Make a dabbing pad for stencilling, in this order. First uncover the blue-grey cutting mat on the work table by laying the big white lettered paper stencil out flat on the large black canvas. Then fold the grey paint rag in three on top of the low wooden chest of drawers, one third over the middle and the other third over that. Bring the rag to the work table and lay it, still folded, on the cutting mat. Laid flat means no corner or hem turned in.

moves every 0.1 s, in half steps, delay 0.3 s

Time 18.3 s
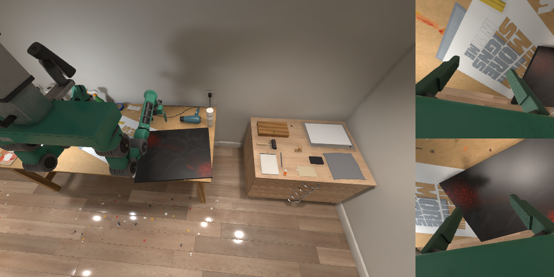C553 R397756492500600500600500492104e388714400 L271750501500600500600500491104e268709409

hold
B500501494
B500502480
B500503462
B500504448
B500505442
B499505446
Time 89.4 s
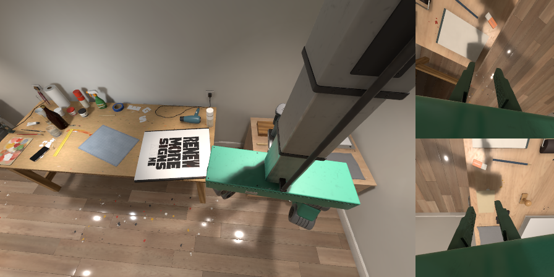C553 R684794421508600501483500599040e642766341 L639794414507600502517500401040e559769369

B525432483
B524433483
B524435484
B523437485
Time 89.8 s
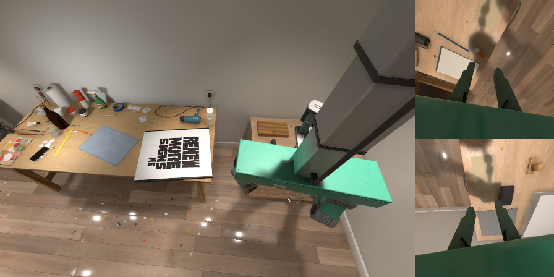C553 R721794421508600501488500599040e674766343 L675794415507600501512500401040e593769375

B522441485
B520443486
B520445487
B519448488
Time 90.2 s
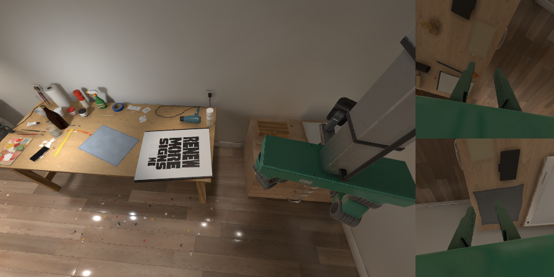C553 R755794418508600501493500600040e704766343 L708794415508600501507500400040e624769379

B518452488
B516455488
B513458489
B511461491
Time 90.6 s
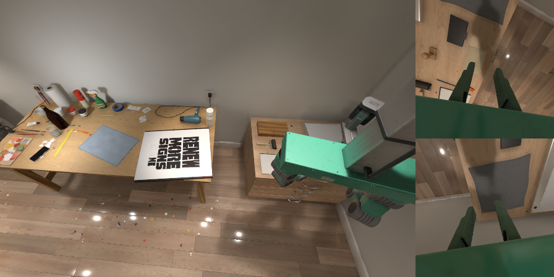C553 R782794415508600500497500600040e729766342 L736794414508600500503500400040e651769381

B509465492
B508469493
B507474494
B507478495
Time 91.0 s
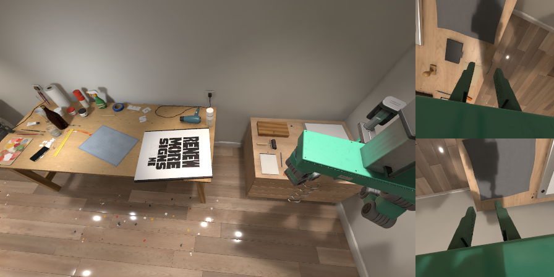C553 R804794411508600500500500600040e748766339 L757794411507600500500500400040e671769381

B506482495
B504487496
B502491498
hold
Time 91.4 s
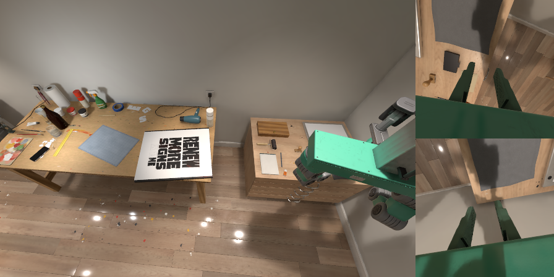C553 R817794407508600500502500600040e760766337 L771794409507600500498500400040e684769380

hold
hold
hold
hold
